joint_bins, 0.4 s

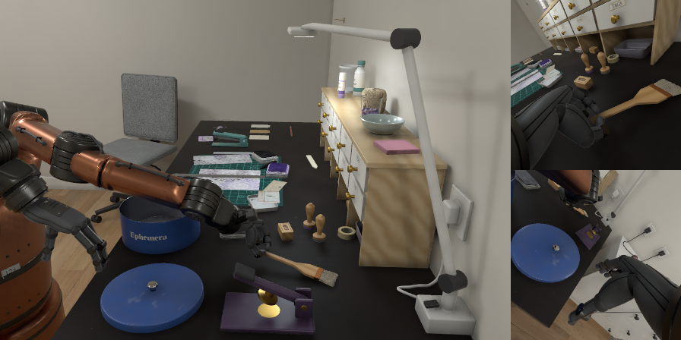R joints -12 54 17 73 -33 30 -3, 600 89 905, 0 0 -100, 73 68 0, 81, tips 13 -10 103, 18 89 104, 3 90 105, -11 90 102. L joints -1 91 -91 38 33 52 110, 659 478 779, 44 21 -87, 43 -90 0, 4, tips 14 -26 91, 15 -48 92, 5 -37 54, -9 -35 49. Torso joints 17. Camera 1243 -95 1291, -69 63 -35, 67 74 1

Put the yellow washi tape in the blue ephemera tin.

128 128 128 128 128 128 128 255 128 128 128 128 128 128 128 128 128 128 128 128 128 127 128 127 128 129 128 1 128 128 128 128 129 128 128 128 128 128 128 128 128
